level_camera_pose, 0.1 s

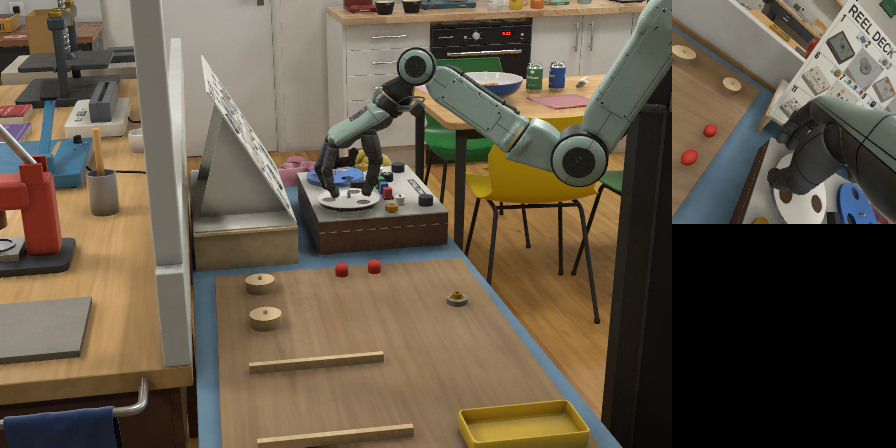R 17 519 1649, -3 100 1, -100 -3 -6, 42, tips 20 26 149, 30 87 150, 8 87 150, -13 49 80. Base. Camera 656, -1 34 94, 100 2 0
R504630662497600501400497494042t500500500i500500500m500500500r500500500 B500500500

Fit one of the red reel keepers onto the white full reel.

R506631649498600500400498496043t500498500i501500500m500499500r500500501
